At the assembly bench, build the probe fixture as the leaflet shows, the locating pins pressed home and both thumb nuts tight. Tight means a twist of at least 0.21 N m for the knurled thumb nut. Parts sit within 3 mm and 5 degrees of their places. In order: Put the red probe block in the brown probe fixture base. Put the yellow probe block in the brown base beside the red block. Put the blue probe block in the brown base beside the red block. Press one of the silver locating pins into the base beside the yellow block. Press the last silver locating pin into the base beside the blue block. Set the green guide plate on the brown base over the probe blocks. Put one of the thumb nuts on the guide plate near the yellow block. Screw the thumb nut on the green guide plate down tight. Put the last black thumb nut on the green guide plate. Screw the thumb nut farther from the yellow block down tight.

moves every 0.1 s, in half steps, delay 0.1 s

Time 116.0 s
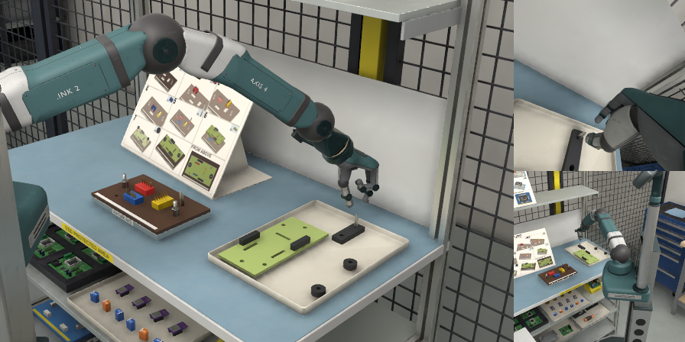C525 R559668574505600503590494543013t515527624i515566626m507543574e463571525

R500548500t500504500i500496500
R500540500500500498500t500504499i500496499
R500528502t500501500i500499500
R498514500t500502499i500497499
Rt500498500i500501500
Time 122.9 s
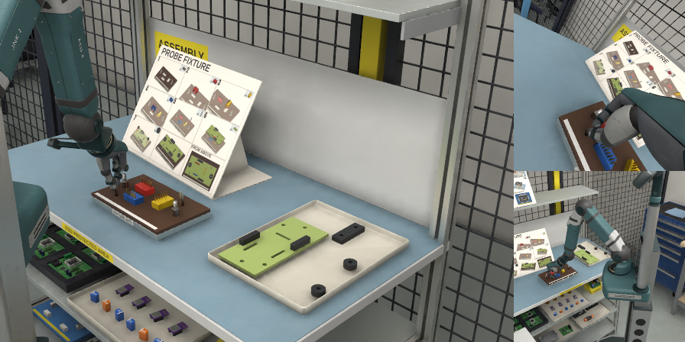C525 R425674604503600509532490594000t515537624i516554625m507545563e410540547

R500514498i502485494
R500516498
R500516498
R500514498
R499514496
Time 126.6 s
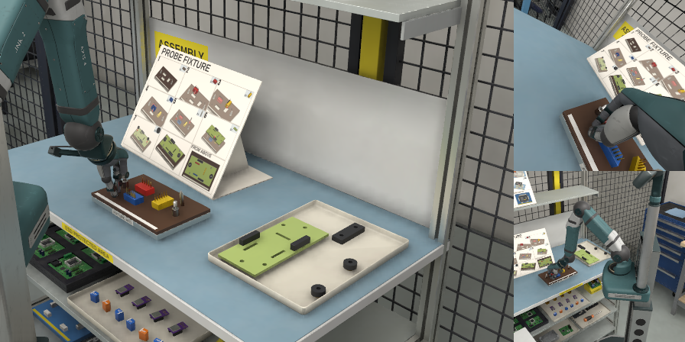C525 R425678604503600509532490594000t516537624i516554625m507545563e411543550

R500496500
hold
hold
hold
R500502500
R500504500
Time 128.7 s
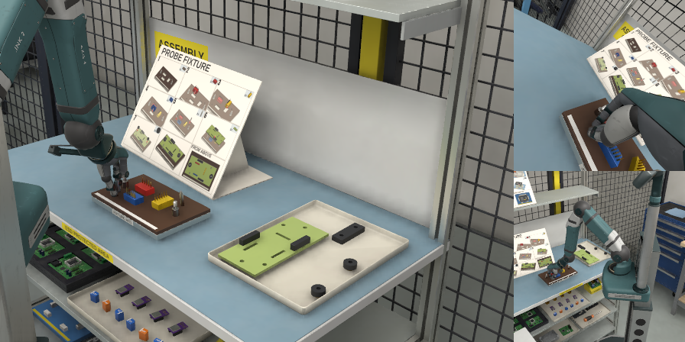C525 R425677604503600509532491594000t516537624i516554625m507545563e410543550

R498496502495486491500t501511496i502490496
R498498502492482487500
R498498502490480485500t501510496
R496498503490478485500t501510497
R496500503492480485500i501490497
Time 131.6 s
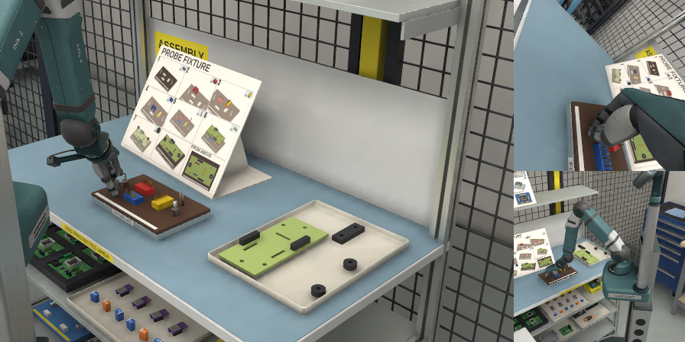C525 R424678604523597505501494600000t516537624i516554626m507545563e409543550

hold
hold
R500500498t500507498i501493497
Rt500502499i500498499
Rt500499500i500501500
Rt500497500i500503500
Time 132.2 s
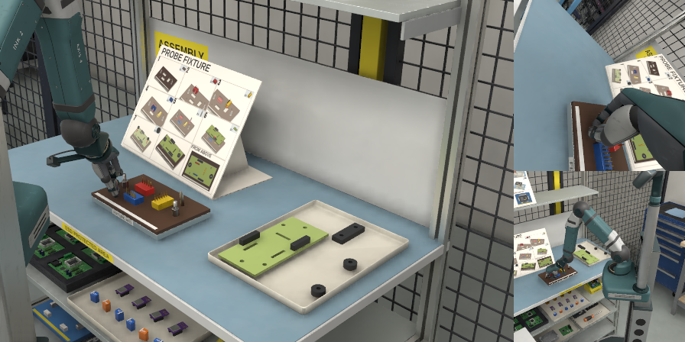C525 R424678604523597505501494600000t516536624i516555626m507545563e409543550

Rt500496500i499503500
hold
Ri500502500
Ri500501500
Rt501499500
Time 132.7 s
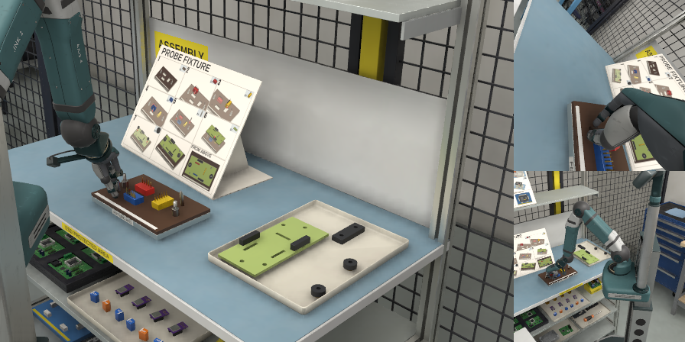C525 R424678604523597505501494600004t515533624i516558626m507545563e409543550

hold
hold
R500490500
R500480500500502502500
R502480498501510508500t500501500i500502500m500500502
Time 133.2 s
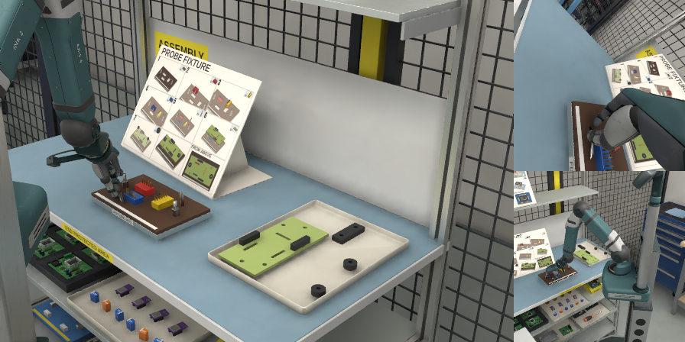C525 R424677604523597505501494600005t516532624i516559626m507545563e409542550

R504486497502518514500t499496501i499508500m500499507
R508492497502524518500i499507500m500500505
R508494497503528522500t499496500m500498505
R507496495503530524500m499498504
R507498495503532524500m499499504
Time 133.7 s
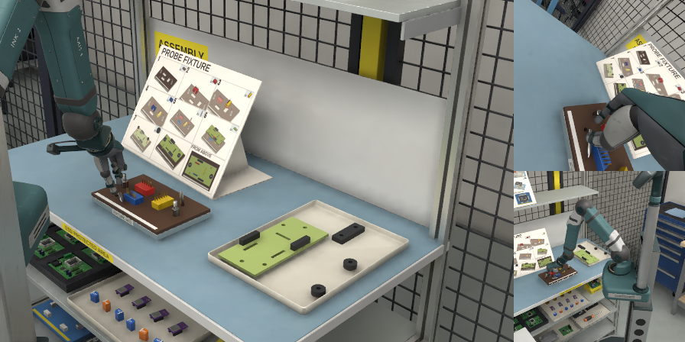C525 R425674603511599504518494598012t515528625i515566626m507544569e409539547

R509500495503532524500
R509500495503530522500m500501502
R509500493503530522500
R507502493503532522500m500501502
R507502493503532522500
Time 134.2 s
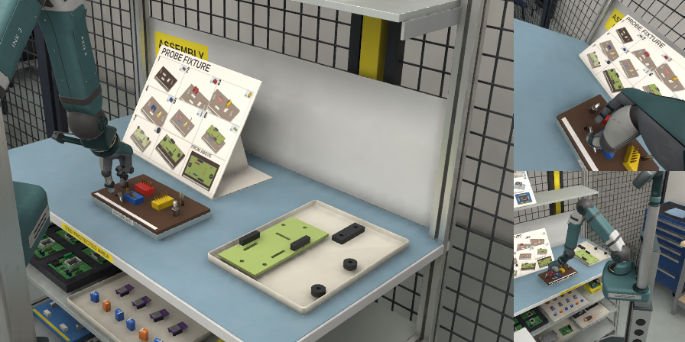C525 R426674602492599507546498589012t515528624i515567626m506543573e411539546

R507502495505528520500
R507500495504522514500
R505500495501514510500
R502500498501508506500
hold
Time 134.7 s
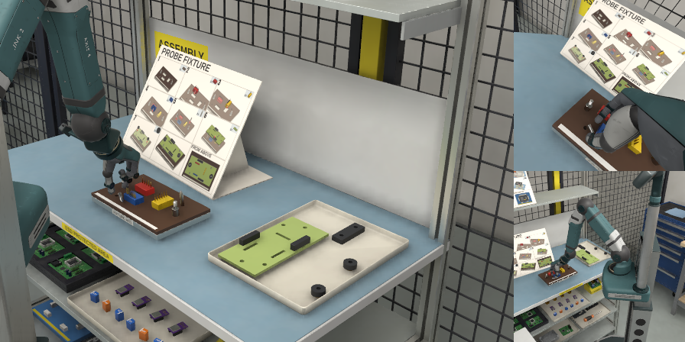C525 R427674601479597513564503577013t515528624i515567626m506544574e412539545

hold
hold
R502506500498498500500
R502514500
R502516500
R502514500
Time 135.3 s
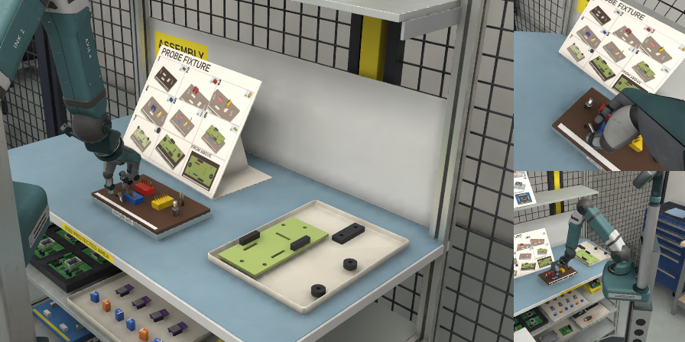C525 R427676601479597512565505576013t515528624i515567626m506544574e413540547

R502510500
R500508500500500500500
hold
hold
Rt500504500i501494500
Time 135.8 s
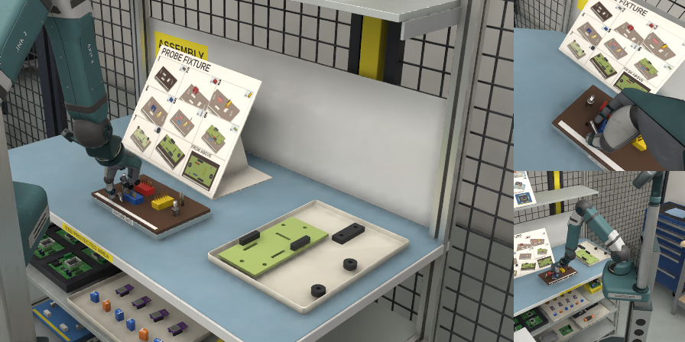C525 R427678601479597512565505576012t515528624i515566626m506544574e413542548

hold
Rt500504500i501494499
Rt500503500i500494500
Rt500503500i500495500
Rt500503500i500495500
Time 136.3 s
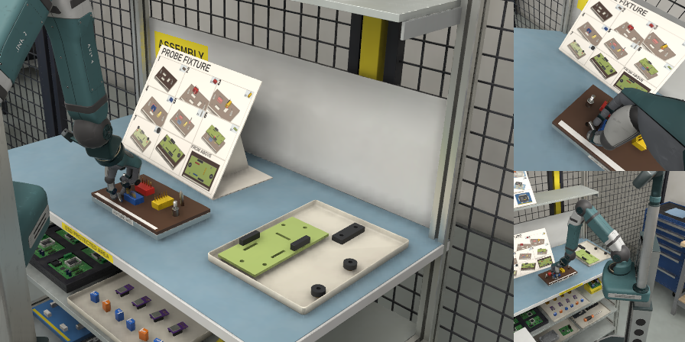C525 R427678601479597512565505576004t515532624i516558626m506544574e413542548

Rt500504500i501494500
Rt500504500i501495500
Rt499500500i501498499
R500502500t500503499i501495498m500500498
Rt500504498m500500497
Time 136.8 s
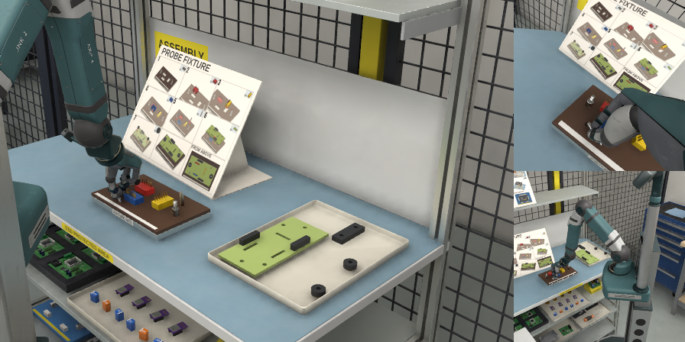C525 R427678601479597512565505576000t515535625i517552626m506544574e413542548

Rt500508498i500496499m500500497
Rm500500497
Rt500507499m500500497
Rm500500497
hold
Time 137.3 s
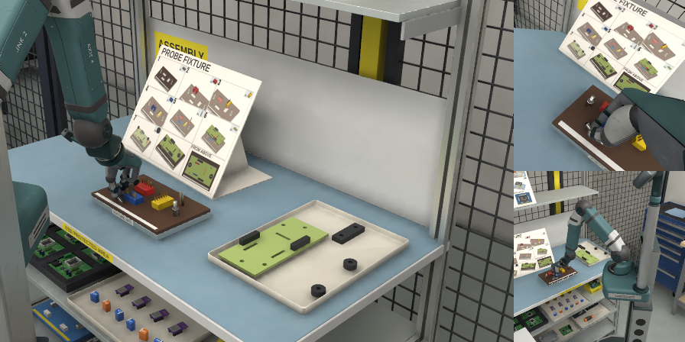C525 R427678601479597512565505576000t516537624i517550625m506544569e413542548

hold
R496502501500498500500
R492502501
R488502502500496500500
R486502504500496500500
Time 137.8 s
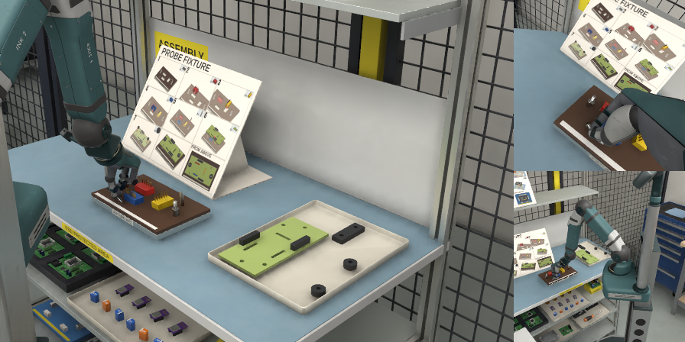C525 R426678601479597512564505577000t516538624i517549625m506544568e413541548

R485502508500496500500t500505499i501495499m500500499
R485502510500496500500
R486502512500496500500
R486504512500496500500
R485504510500496500500
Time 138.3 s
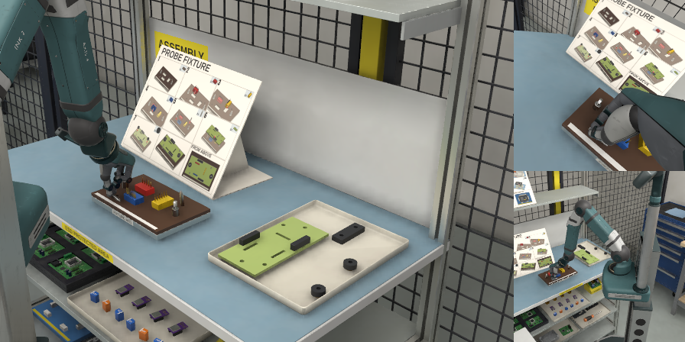C525 R423678603478597512562504579000t515538624i517550625m506544567e411542548

R485502510500496500500
R486502512500496500500
R487504510500496500500
R493502507t500504499i500497499
Rm500500501
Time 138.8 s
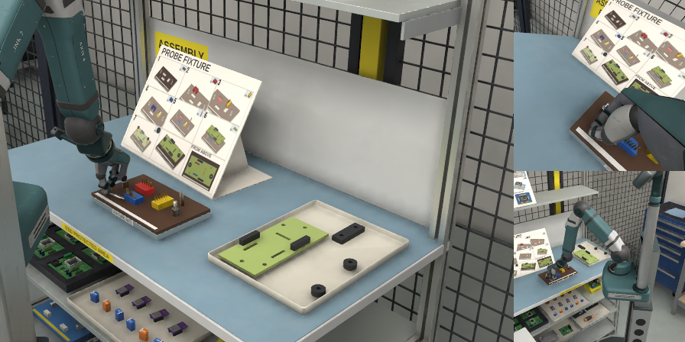C525 R420678605478597511559504581000t515539624i517550625m506544567e409542550

hold
Ri501495499
R500498498
R500486498m500500499
R500472500t500505499
R504460497500498498500t501502499i500501500m500500501
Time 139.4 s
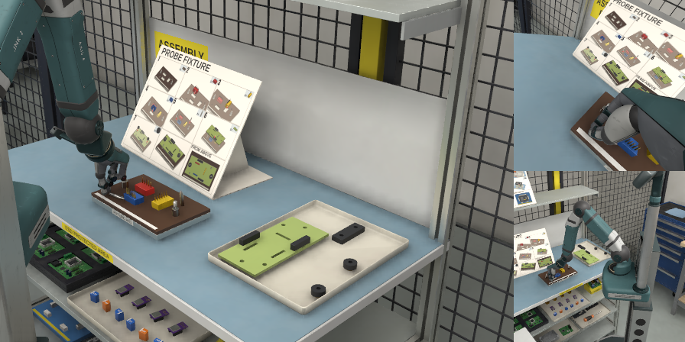C525 R419677605478597511559504581000t515538625i517549625m506544568e409542549

R509458495499496494500t500496499i498511501m500500505
R520466487496490488500t500491499i498516501m500500506
R528476482496484484500i498515500m500500505
R526486484496486484500i499508500
R521492489496490488500
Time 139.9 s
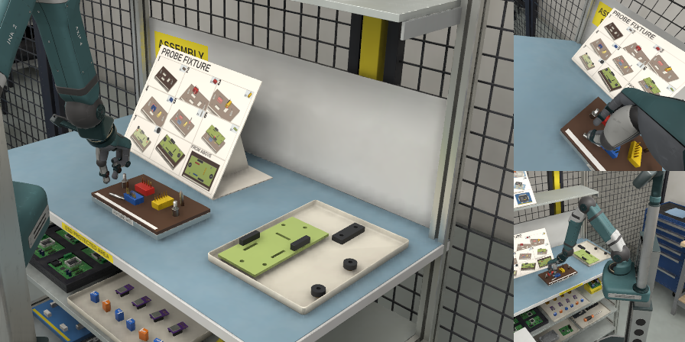C525 R423668603484598508553502585007t515531624i516562626m506544573e408535542

R511498494
R504500497500498498500t500500501
hold
hold
hold
Rt500496501i499506501
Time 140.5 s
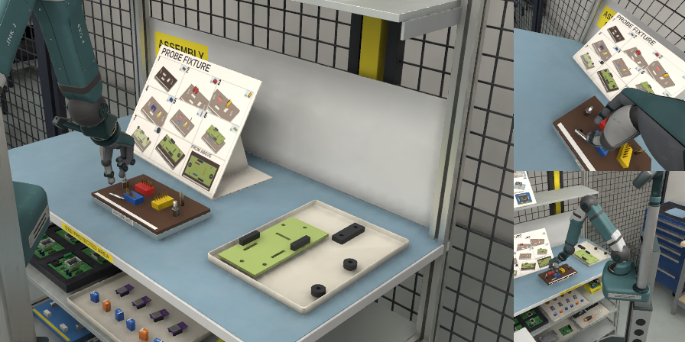C525 R426668601489599506549500587010t515529625i515564626m506544574e409534540

Rt500483502i499519502
Rt500469501i499532500
Rt500465498i500533497
Rt500475496i501522496
hold
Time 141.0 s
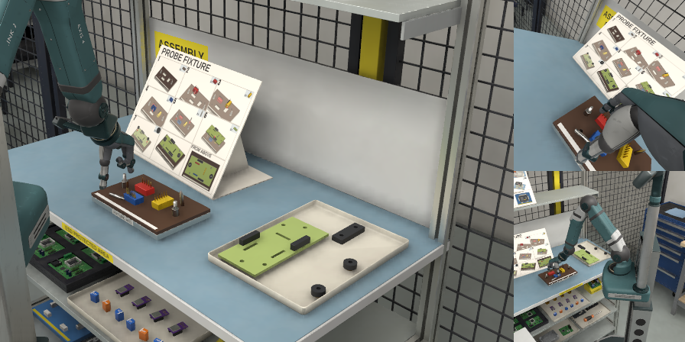C525 R426668601489599506549500587061t515496625i514600625m506544574e409534540

hold
hold
Rt500509501i500495501
Rt501515501i500488502
Rt500514499i500487501
Rt500511494
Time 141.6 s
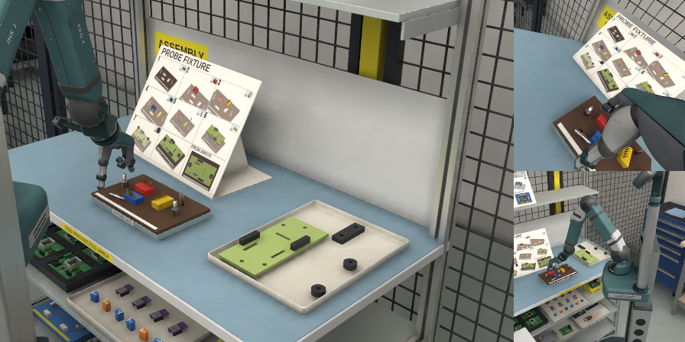C525 R426668601489599506549500587058t515497624i515596626m506544574e409534540

Rt500511487i500498497
Rt501510485i500494489
Rt501511488i501489482
Rt501512494i501490485
Rt501512498i501491492
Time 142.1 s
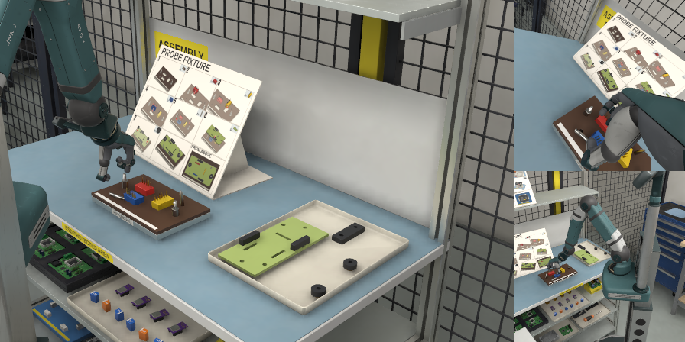C525 R426668601489599506549500587029t516518608i516579612m506544574e409534540

Rt501510499i501490498
Ri501488499
Rt499495499i500499499m500500499
Rt500494500i501496500m500499500
Rt500498500m500500501
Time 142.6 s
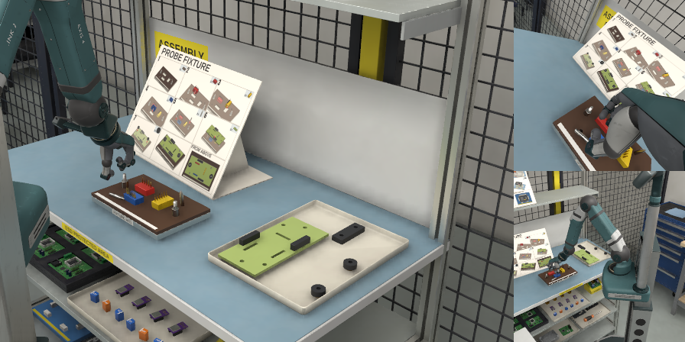C525 R426668601489599506549500587013t517528606i517567608m506544574e409534540

Rt500502500m500500501
Rt501504500i500498500
hold
Rt500502499i500497499m500500498
Rt500503500i499500500m500500499
Rt500501499i500499499
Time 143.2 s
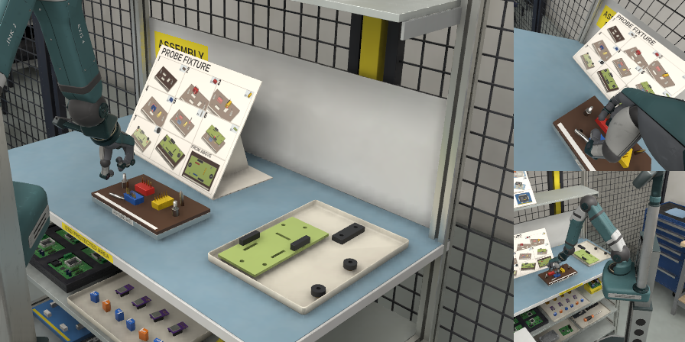C525 R426668601489599506549500587009t517529606i518563608m506543573e409534540

Rt500501500i500501500m500500501
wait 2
R502510498
R502518498
R500524498
R500522498
R500514498
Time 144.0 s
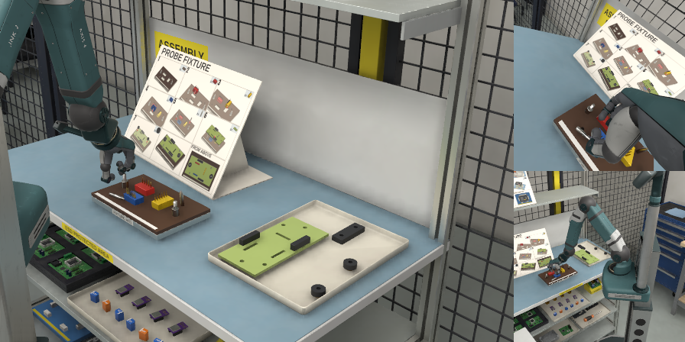C525 R426671601489599506549500587009t517530606i518564607m506543574e410537543

hold
hold
hold
R496504503502502502500
R492508503505506505500
R489514506505510507500
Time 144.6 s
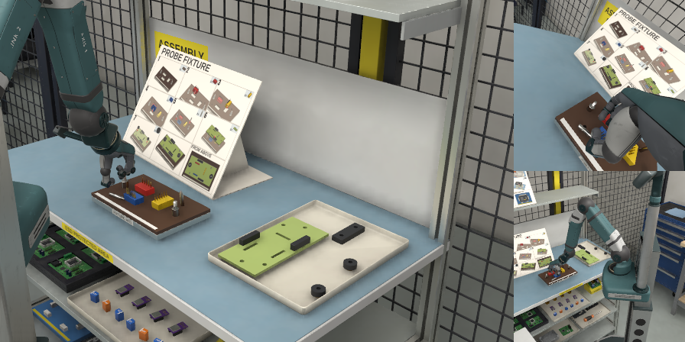C525 R426673601489599506550500587009t517530606i518564607m506543574e411538544

R487518506505512509500
R489522506505510507500
R495522505
R498522502502502502500
R500520500
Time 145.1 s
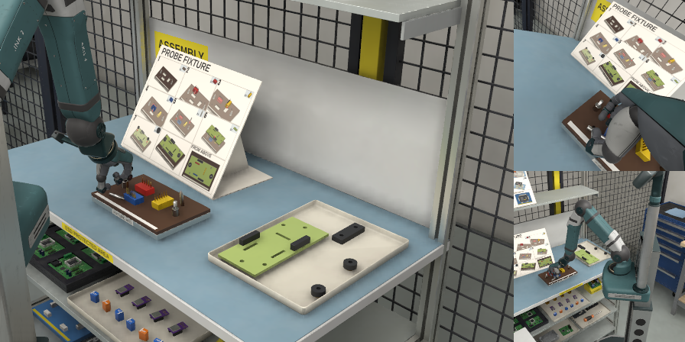C525 R423677602483598512556500583009t517530606i518564607m506543574e411542548

hold
R500504500
hold
hold
R500502500
R500504500
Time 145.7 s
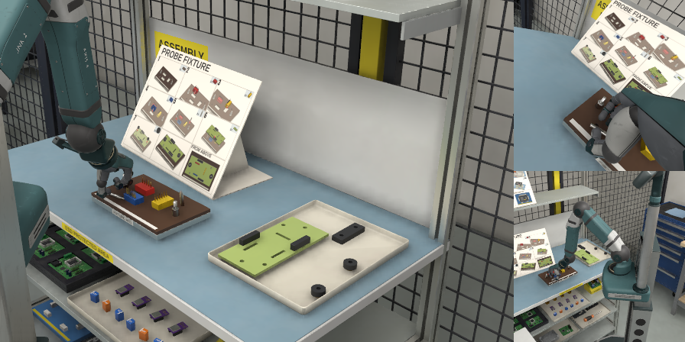C525 R423680603483598512557499582009t517530606i518564607m506543574e412544550

R500506500
R500508500
R500508498
R500508500
R500506500
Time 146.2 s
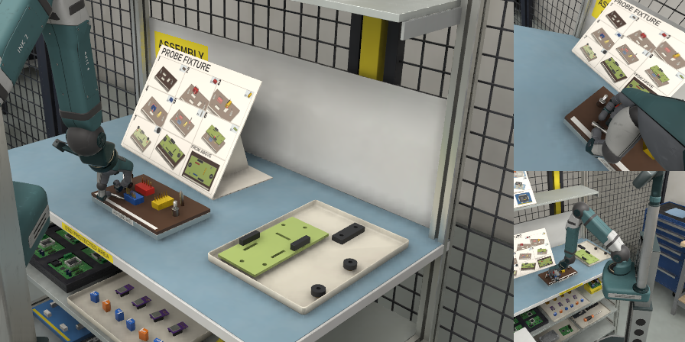C525 R423682602483598512557500582009t517530606i518564607m506543574e412546552

R500508500
R500508500
R500508500
hold
R500500500t500500501
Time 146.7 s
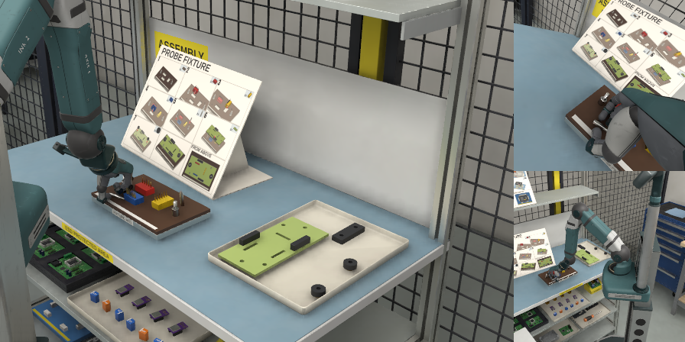C525 R423683602483598512557499582009t518530605i518564607m506543574e412547553

hold
Rt500500501
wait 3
Rt500502501i500498501
Rt500505500i500496500
Ri500495500
Ri501495500
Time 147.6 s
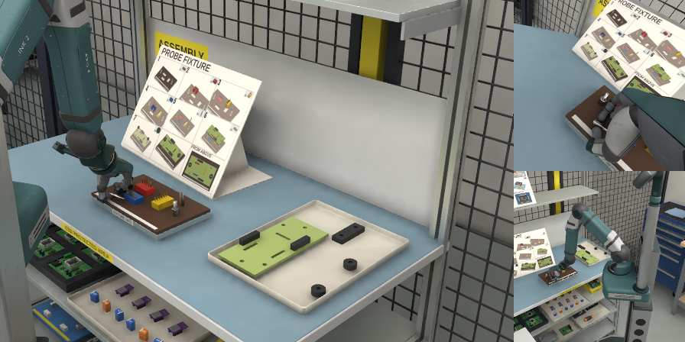C525 R423683602483598512557500582006t518532607i518562608m506543574e412546552

Ri501495500
Rt500501500i501495500
Rt500497500i500495500
R500502500i500495500
Rt500500499i500499499
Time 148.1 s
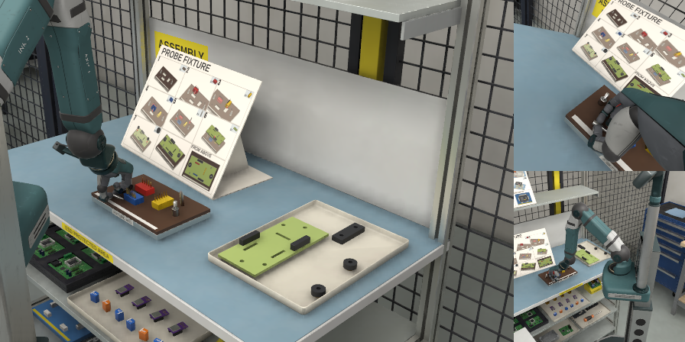C525 R423683602483598512557499582000t518535606i519555608m506543574e412546553

Rt500504499i500499498m500500497
hold
Ri500498499m500500497
Rm500500497
Ri500497499m500500497
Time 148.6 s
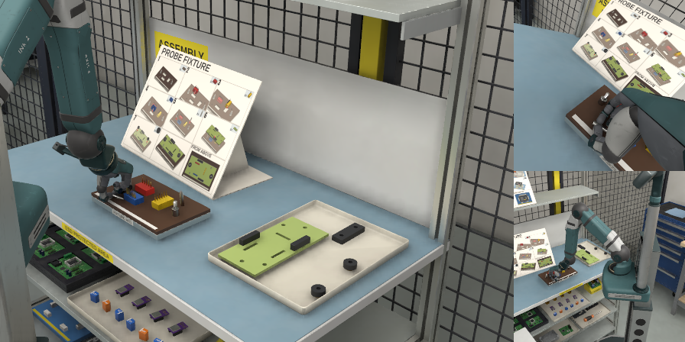C525 R423683602483598512557500582000t518535605i519554607m506543571e412547553

R500502500t500503499m500500497
Rm500500497
Rm500500497
hold
Rm500501498
hold
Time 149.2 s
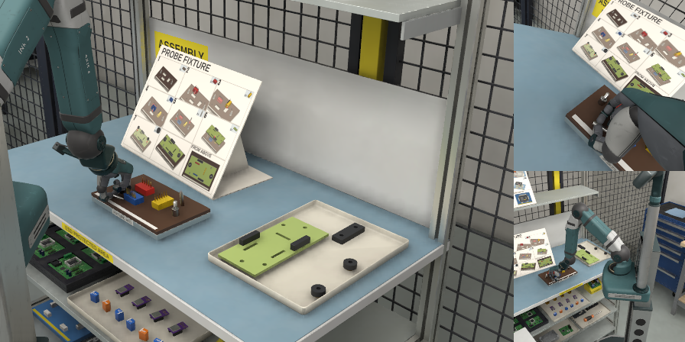C525 R423683602483598512557499582000t518536605i519553607m507544565e412547553

hold
R500496500
R500488500t500502500
R498476498i500498500m500500501
R499468496
R503460495500502500500i500498499m500500502
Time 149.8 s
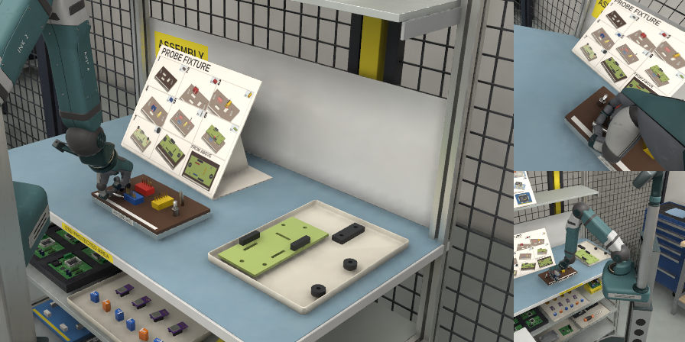C525 R423681602483598512557500582000t517536606i519554608m507545565e412545551

R511456490500504500500i501497498
R531466476500510500500
R553480460498516500500
R572492450498522500500
R581498444500524500500
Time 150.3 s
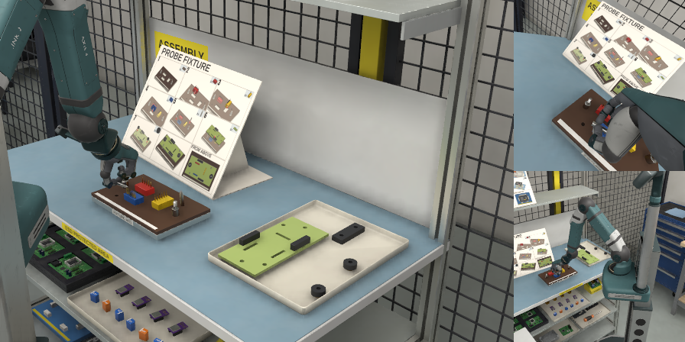C525 R429672597484598513562500578000t518536606i519554608m507545567e413537543

R583500440500526500500
R583500440500526500500
R585500442500526500500
R587500440498526500500
R584500438498526500500
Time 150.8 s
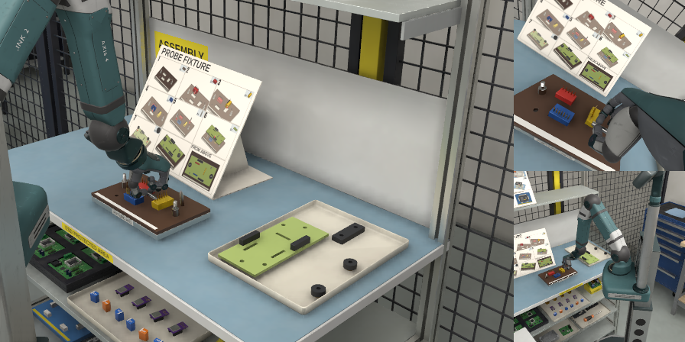C525 R448672583486598517578500562000t518536606i519554608m507545567e423536536

R585500440500526500500
R577508445500524498500
R566518453500520498500
R544532468498512498500
R526540480498506500500
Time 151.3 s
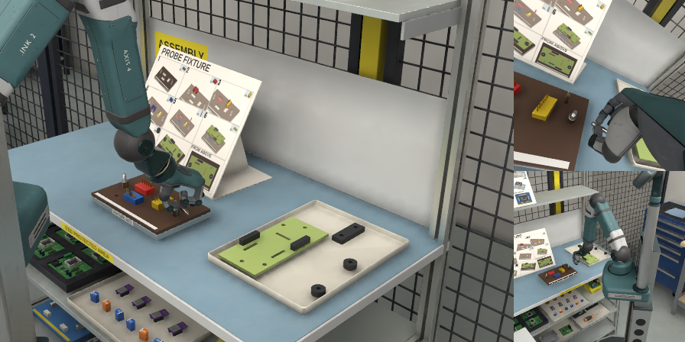C525 R467674569490598519590501544000t518536606i519554608m507545567e433537529

R511546490
R505548495
R502544498
R502534498
R500518498
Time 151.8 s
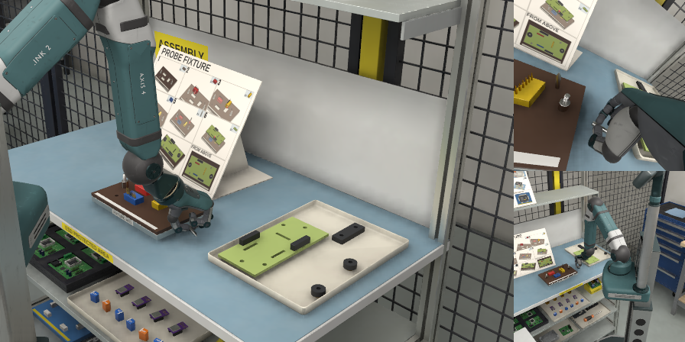C525 R471685567490598518591501542000t518536606i519554608m507545567e441547533

R500506498
hold
hold
R500504500502500500500
R500508500502500498500
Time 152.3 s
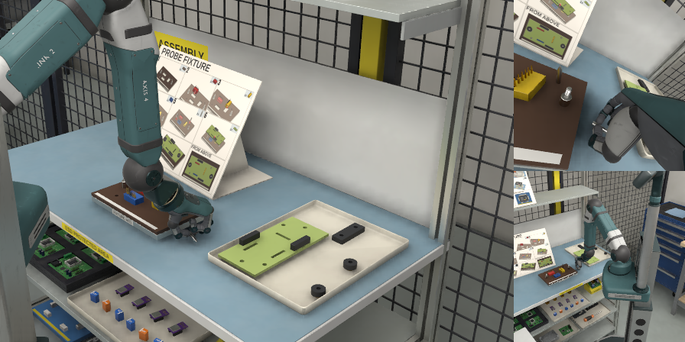C525 R471688567491598519591501542000t518536606i519554608m507545567e443549534

R500510500
R500508500i500498499
Rt500501500i500499500
Rt500499500i500501500
Rt500496500i500503500
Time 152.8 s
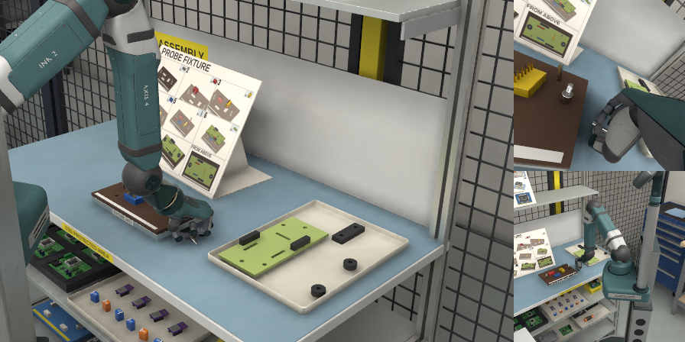C525 R471689567491598519591500542000t518535606i519554608m507545567e443551535

Rt500494500i500506500
Rt500492502i499510500m500499503
Rt500497500m500499505
Rm500500505
Ri499501500m500500504
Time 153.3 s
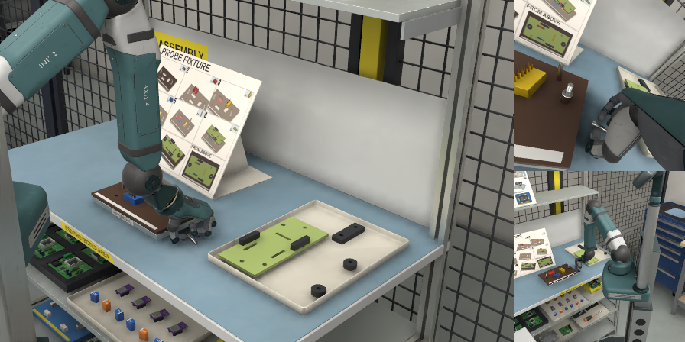C525 R471689567491598519591500542010t517529607i518564608m507544570e443551535

Rt500501500
Rm500500502
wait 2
R501498496498498498500
R505498493495496497500
R507498489494494497500
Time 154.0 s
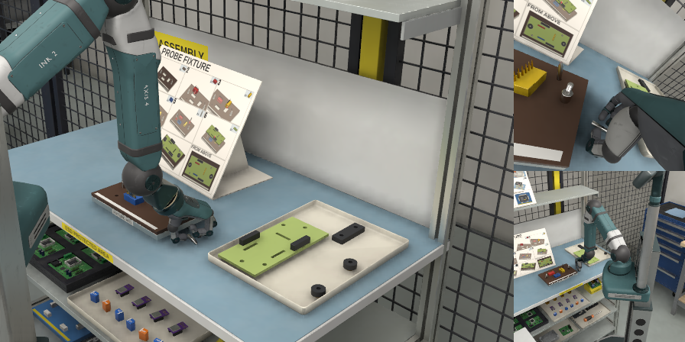C525 R471689566492598518590499543009t518530606i518564608m507544574e444551535

R506498487491492495500
R506498487491492495500
R507500489494492497500
R503500494496496499500
hold
